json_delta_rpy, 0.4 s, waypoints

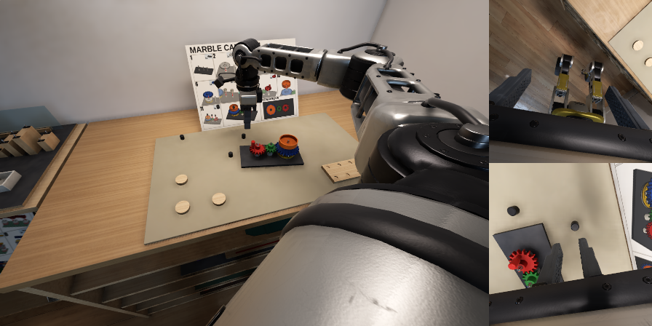R 463 -445 882, -1 0 -100, 75 -66 -1, 26. L 317 129 1114, 0 0 -100, 0 -100 0, 110. Base. Head -46 46. Camera 97 -58 1230, 49 -50 -72, -72 -70 0

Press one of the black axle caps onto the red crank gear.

{"right": {"position": {"x": 13.3, "y": 0.7, "z": -11.7}, "rotation": {"roll": -0.2, "pitch": -0.4, "yaw": 0.0}}, "left": {"position": {"x": -0.3, "y": 0.0, "z": 0.1}}}
